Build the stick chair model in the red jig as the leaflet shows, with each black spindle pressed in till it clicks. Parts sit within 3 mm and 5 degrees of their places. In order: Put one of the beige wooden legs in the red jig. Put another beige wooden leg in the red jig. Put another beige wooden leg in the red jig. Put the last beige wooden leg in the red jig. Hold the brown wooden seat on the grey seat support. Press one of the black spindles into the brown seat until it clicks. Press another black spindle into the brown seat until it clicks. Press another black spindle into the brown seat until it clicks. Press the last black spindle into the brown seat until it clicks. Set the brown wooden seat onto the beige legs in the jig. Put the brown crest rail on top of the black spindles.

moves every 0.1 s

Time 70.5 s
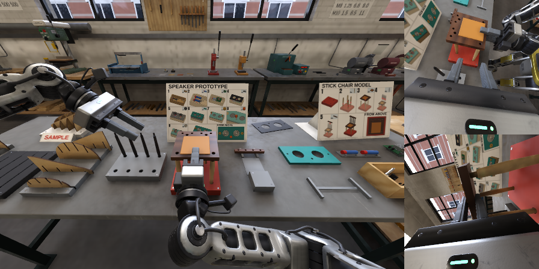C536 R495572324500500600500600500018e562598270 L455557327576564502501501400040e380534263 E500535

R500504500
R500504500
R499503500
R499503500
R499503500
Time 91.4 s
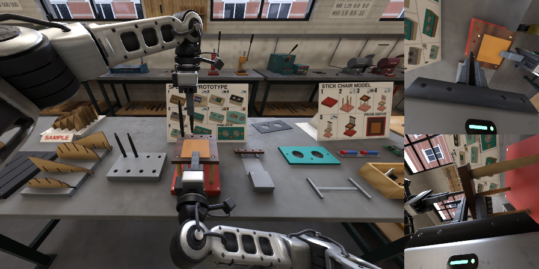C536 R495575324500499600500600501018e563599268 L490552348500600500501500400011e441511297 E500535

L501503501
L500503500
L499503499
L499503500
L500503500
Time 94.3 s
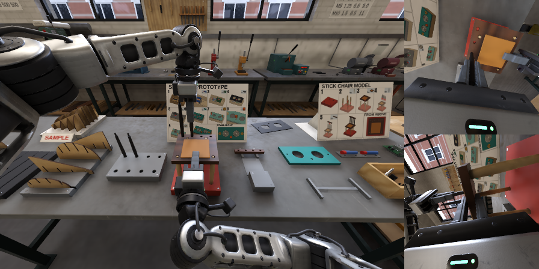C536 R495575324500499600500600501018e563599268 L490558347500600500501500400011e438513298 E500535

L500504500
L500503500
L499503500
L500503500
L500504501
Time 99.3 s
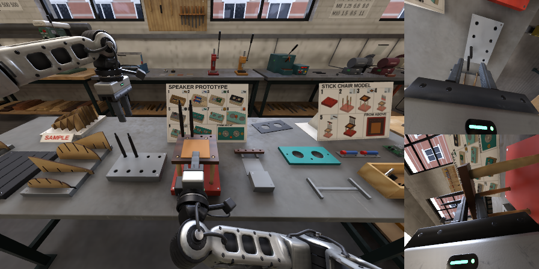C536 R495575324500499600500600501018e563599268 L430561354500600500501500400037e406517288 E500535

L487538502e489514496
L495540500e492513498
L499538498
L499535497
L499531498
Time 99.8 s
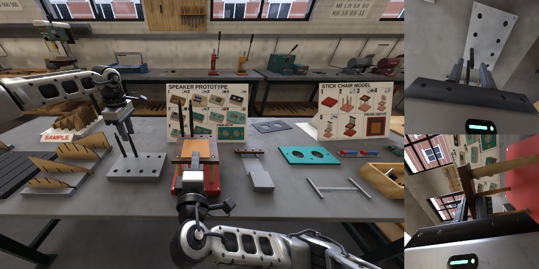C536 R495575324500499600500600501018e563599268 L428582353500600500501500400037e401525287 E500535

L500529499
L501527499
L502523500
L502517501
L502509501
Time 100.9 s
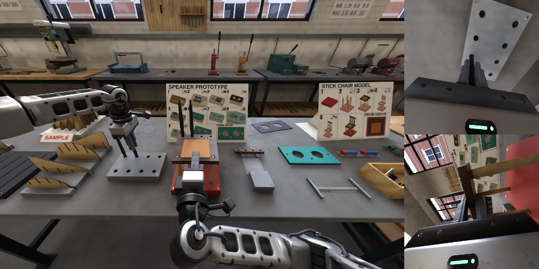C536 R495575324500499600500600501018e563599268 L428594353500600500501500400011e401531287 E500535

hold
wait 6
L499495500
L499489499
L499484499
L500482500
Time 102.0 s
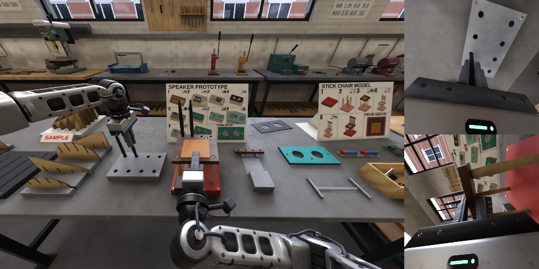C536 R495575324500499600500600501018e563599268 L428589353500600500501500400011e401529287 E500535

L500480500
L501478501
L500476501
L500474500
L500471500
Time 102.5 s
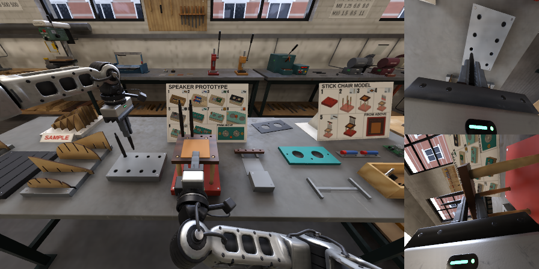C536 R495575324500499600500600501018e563599268 L428576353500600500501500400011e401524286 E500535

L500469501
L500467500
L500465500
L500464500
L502465501
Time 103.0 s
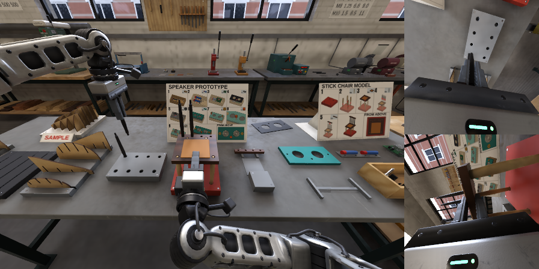C536 R495575324500499600500600501018e563599268 L428557353500600500501500400011e404517287 E500535

L512468498e513482503
L522473494
L531482490
L537492487
L539497485
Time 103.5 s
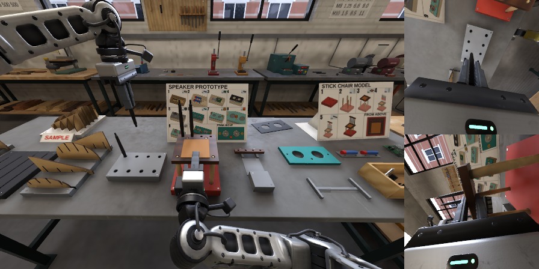C536 R495575324500499600500600501018e563599268 L443547349499600500501500400011e410510287 E500535

L539499484
L538500484
L538500486
L537499487
L537500487
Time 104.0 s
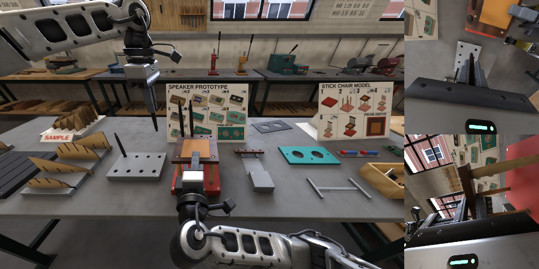C536 R495575324500499600500600501018e563599268 L462546342500600500501500400011e415508290 E500535

L537500490e519493505
L537500493
L536501495
L534504497
L532503499
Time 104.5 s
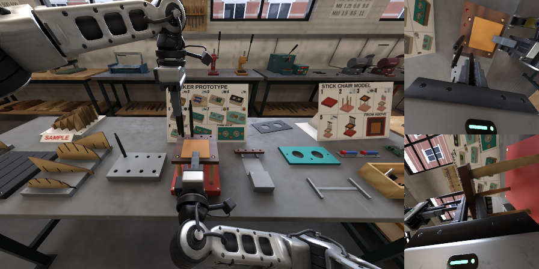C536 R495575324500499600500600501018e563599268 L483547338500600500501500400011e427506293 E500535

L531501500
L529501502
L526501504
L521502508
L517503512
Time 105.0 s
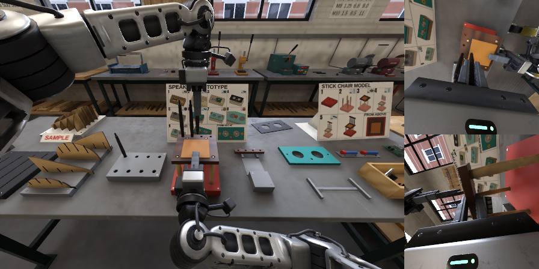C536 R495575324500499600500600501018e563599268 L497548341500600499501499400011e441507296 E500535

L509505516
L503506517
L500508514
L500509509
L500507504
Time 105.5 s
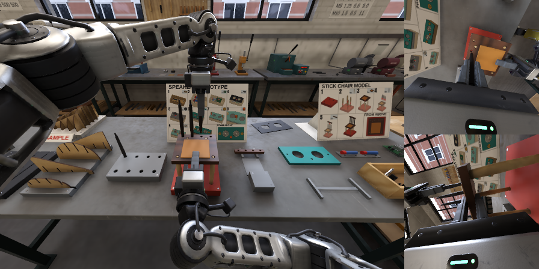C536 R495575324500499600500600501018e563599268 L499552347500600499501499400011e449510297 E500535

L500504502
L500503501
hold
L500502500
L500503500
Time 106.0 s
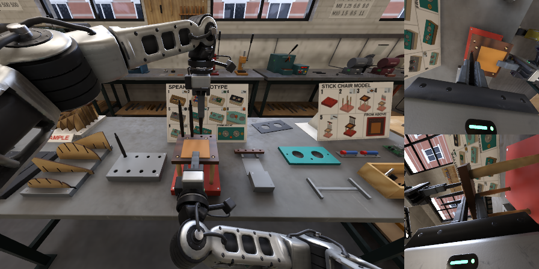C536 R495575324500499600500600501018e563599268 L499553348500600500501500400011e449511297 E500535

L500503500
L500502500
L500501500
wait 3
L500501500
hold
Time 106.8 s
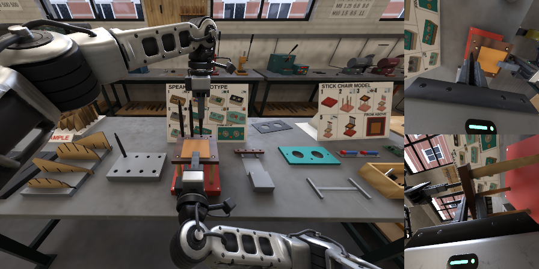C536 R495575324500499600500600501018e563599268 L499554348500600500501500400011e449512297 E500535

L500501499
L501501499
hold
hold
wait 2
L501501500
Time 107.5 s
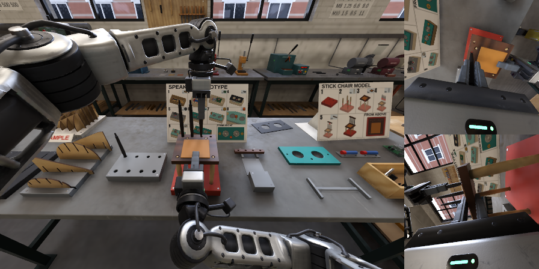C536 R495575324500499600500600501018e563599268 L499555348500600500501500400011e449512297 E500535

hold
L501502500
L501502500
L501503501
L500503501
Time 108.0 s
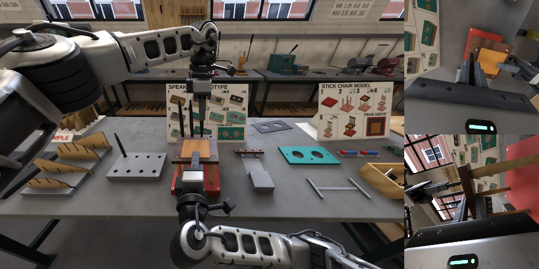C536 R495576324500499600500600501018e563599268 L499556348500600500501500400011e449512298 E500535

L500503500
L500504500
L500505500
L500504500
L500503500
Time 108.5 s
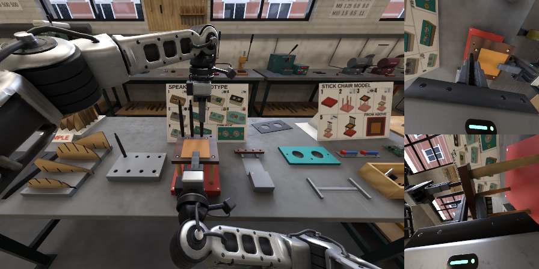C536 R495575324500499600500600501018e563599268 L499558347500600500501500400011e448513298 E500535

L500503500
L500503500
L500503501
L501503501
L501503501
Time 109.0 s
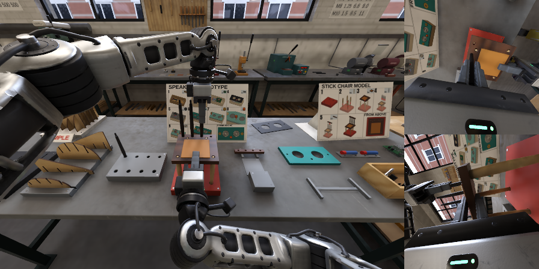C536 R495576324500500600500600500018e563599268 L499559348500600500501500400011e448514298 E500535

L500504501
L500504501500500499500
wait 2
L501502501
L501501501
L500500500
L500498500
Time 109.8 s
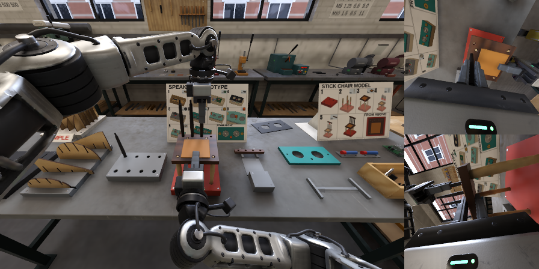C536 R495575324500499600500600501018e563599268 L499558347500600500501500400011e448513298 E500535

hold
hold
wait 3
L500499500
L499500500500500500529
hold
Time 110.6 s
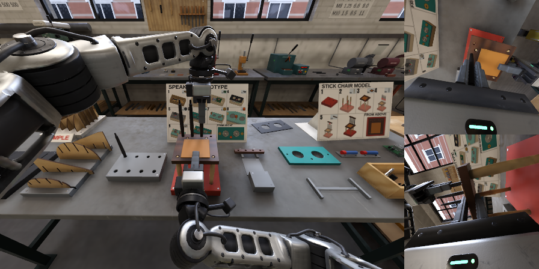C536 R495575324500499600500600501018e563599268 L499558347500600500501500400029e447513298 E500535

hold
hold
hold
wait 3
L495496500
L490491499
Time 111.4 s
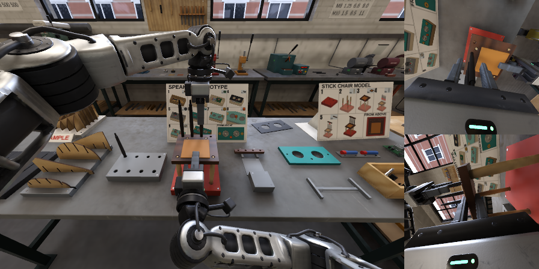C536 R495575324500499600500600501018e563599268 L498557347500600500501500400040e447513298 E500535

L485489499
L481490500
L477491501
L473492500
L469494499
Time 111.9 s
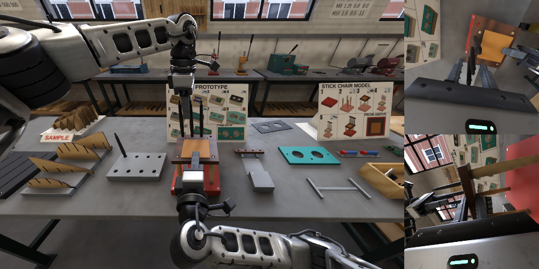C536 R495575324500499600500600501018e563599268 L486552347500600500501500400040e437510297 E500535

L467496498
L464498499
L462499500e472497492
L459500502
L458501504
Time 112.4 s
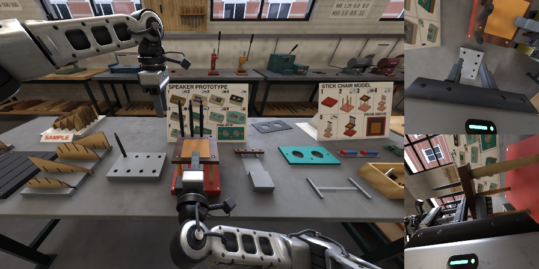C536 R495575324500499600500600501018e563599268 L465551347500600500501500400040e421510293 E500535

L456503505
L455505505500500500497
L455506506500500500497
L455506507
L455506507
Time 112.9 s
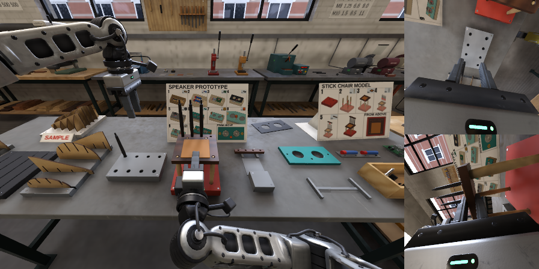C536 R495575324500499600500600501018e563599268 L441554350501600500501500400037e408513288 E500535

L455506507
L455507506
L456510505
L464519505
L474528504
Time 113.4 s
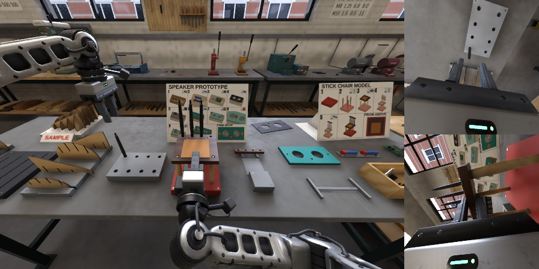C536 R495575324500499600500600501018e563599268 L419561353501600500501500400037e401518284 E500535

L485534503
L494537501e493513498
L499537500e495511499
L500535499
L501532498500499500500
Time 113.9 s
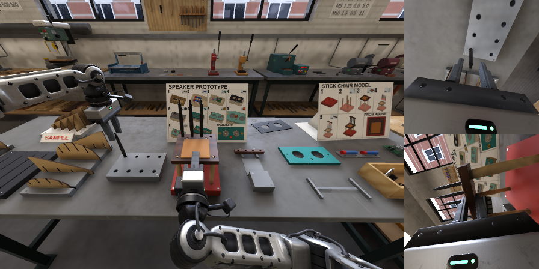C536 R495575324500499600500600501018e563599268 L416580353500600500501500400037e397525283 E500535

L501528499
L501525501
L501522501
L501518501
L500514501
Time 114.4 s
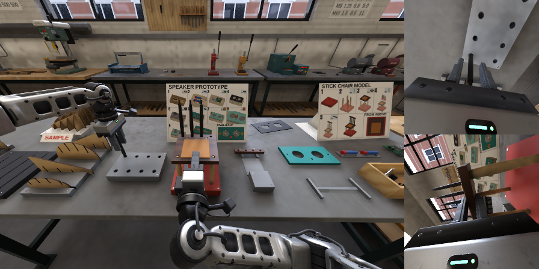C536 R495575324500499600500600501018e563599268 L416593353500600500501500400037e397530284 E500535

L499509500
hold
hold
hold
L501500501500500500463
L501500502
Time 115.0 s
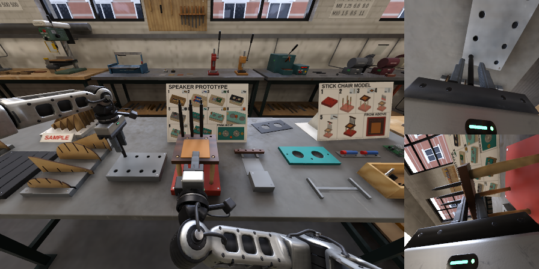C536 R495575324500499600500600501018e563599268 L416594353500600500501500400016e397531284 E500535

hold
hold
hold
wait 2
L499494500
L499489500
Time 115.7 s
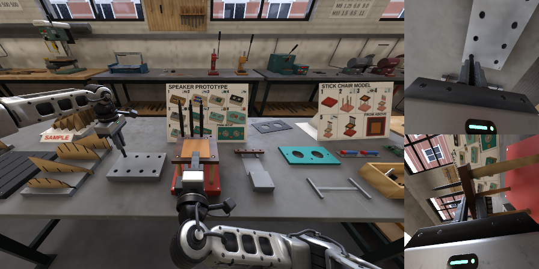C536 R495575324500499600500600501018e563599268 L416592353500600500501500400011e397531284 E500535

L500485500
L501483499
L501481499
L500479500
L500477500
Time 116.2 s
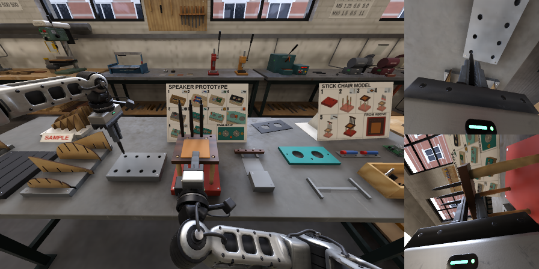C536 R495575324500499600500600501018e563599268 L416582353500600500502500400011e397527284 E500535

L501474500
L502472500
L502470500
L500469500
L499468501
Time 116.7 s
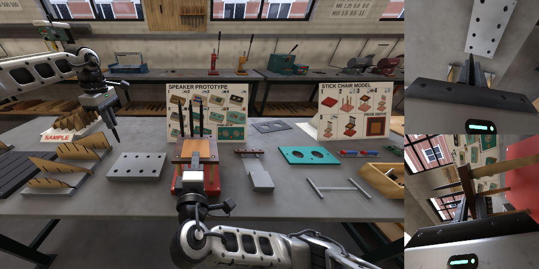C536 R495575324500499600500600501018e563599268 L417568353500600500501500400011e399521284 E500535

L500467501
L502466500
L508466498
L514468495
L523476492e507485499
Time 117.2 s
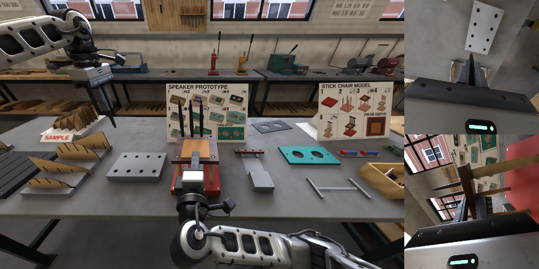C536 R495575324500499600500600501018e563599268 L421548352500600500502500400011e403514285 E500535

L531486490
L536494488
L538498487
L539500487
L540500488
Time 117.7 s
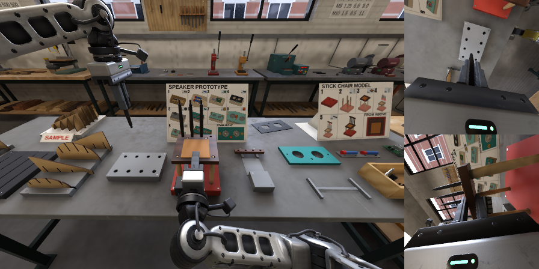C536 R495575324500499600500600501018e563599268 L441546346500600500501500400011e406510285 E500535

L540501488
L539502488500501500500
L538502488
L539501487e515493505
L539501489
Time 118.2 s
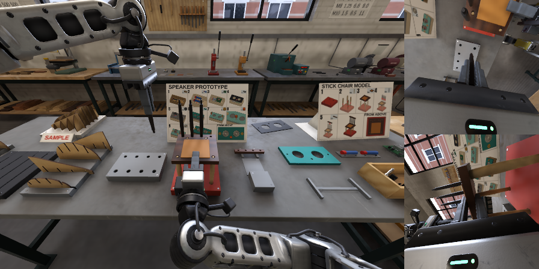C536 R495575324500499600500600501018e563599268 L463547339500600500501500400011e413508288 E500535

L538501491
L537501494
L537501496
L535501498
L534501500
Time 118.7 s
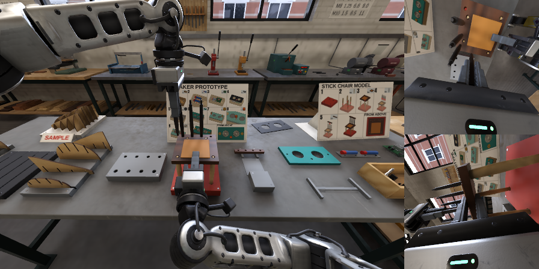C536 R495575324500499600500600501018e563599268 L481547337500600500501500400011e426506292 E500535

L533501500
L533502500
L531501501
L529501502
L528501503
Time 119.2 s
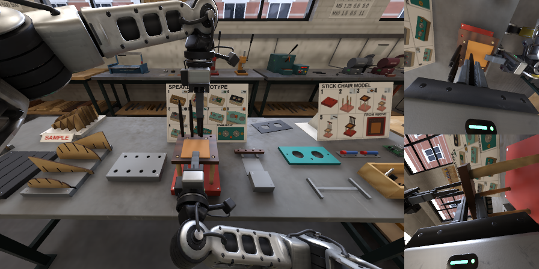C536 R495575324500499600500600501018e563599268 L499548337500600500501500400011e441506295 E500535

L525501504
L520501509
L514503513
L508504516
L502504517
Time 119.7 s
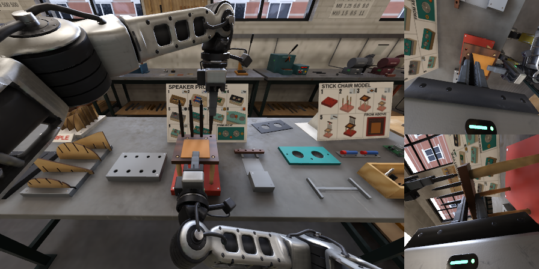C536 R495575324500499600500600501018e563599268 L508549344500600500501500400011e455509296 E500535

L499506514
L499509509
L500507505
L500504502
L500503500
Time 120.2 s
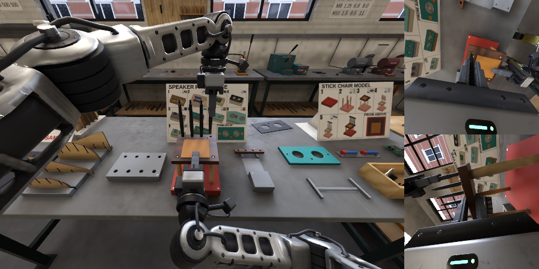C536 R495575324500499600500600501018e563599268 L507552347500600500501500400011e458511296 E500535

L500503499
L501503500
L501504500
L501504500
hold
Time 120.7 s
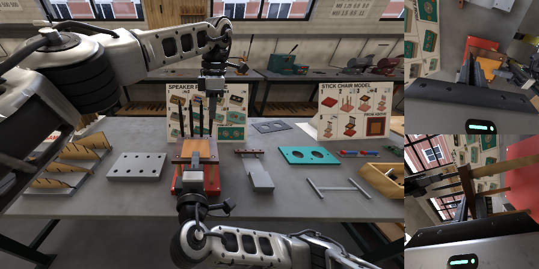C536 R495575324500499600500600501018e563599268 L508554347500600500501500400011e458512297 E500535

L500501500
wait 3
L500500500
L501501500
L501502501
hold
L501501501
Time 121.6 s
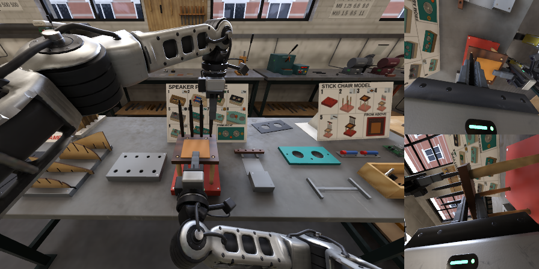C536 R495575324500499600500600501018e563599268 L508555347500600500501500400011e458513297 E500535

hold
hold
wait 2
L500501500
hold
L500502500
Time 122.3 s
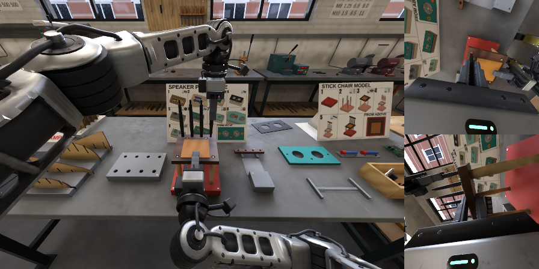C536 R495575324500499600500600501018e563599268 L508555347500600500501500400011e458513297 E500535

L500502499
L500502499
L500503500
L499503501
L499504500
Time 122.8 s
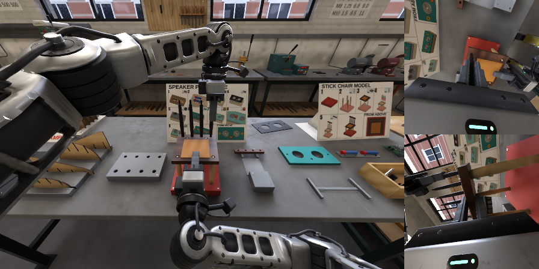C536 R495575324500499600500600501018e563599268 L508557347500600500501500400011e457513297 E500535

L500504500
L500503500
L500503500
L500503500
hold
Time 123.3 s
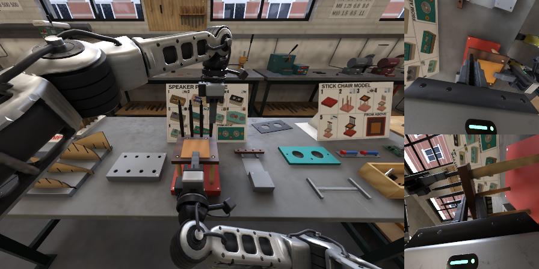C536 R495575324500499600500600501018e563599268 L508558347500600500501500400011e457514297 E500535

L500502500
hold
L500502500
L500502500
hold
L500502500
hold
hold
L500501500
L500500500
L500499500
hold
L500498500
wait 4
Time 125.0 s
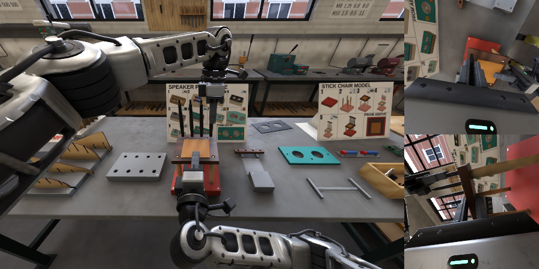C536 R495575324500499600500600501018e563599268 L508558347500600500501500400011e457514297 E500535

L499501499
L499502500500500501529
L500502500
hold
hold
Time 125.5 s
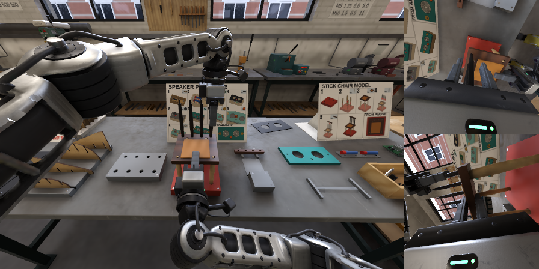C536 R495575324500499600500600501018e563599268 L508559347499600500501500400040e457514297 E500535

hold
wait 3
L497497500
L494493499
L493490499
L493490500
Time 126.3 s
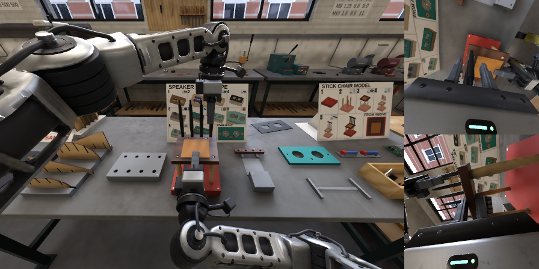C536 R495575324500499600500600501018e563599268 L506556347499600500501500400040e455513297 E500535

L491489501
L489488501
L487488500
L486487501
L484486501
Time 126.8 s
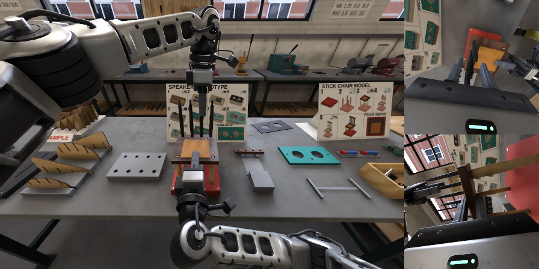C536 R495575324500499600500600501018e563599268 L499549347500600500500500400040e451510297 E500535

L483485500
L482485500
L481484500
L480483500
L479483499500500499500
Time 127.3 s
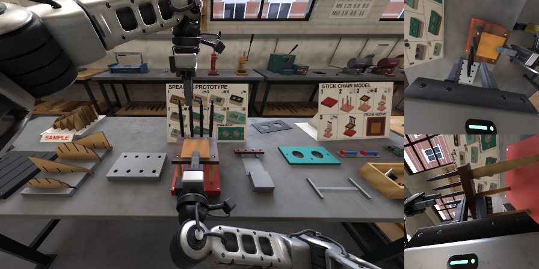C536 R495575324500499600500600501018e563599268 L489540347500600500501500400040e444506295 E500535

L478486496500500496500e475491494
L478489492500500492500
L479491488499500487500
L481493484499500483500
L482495482500500482500
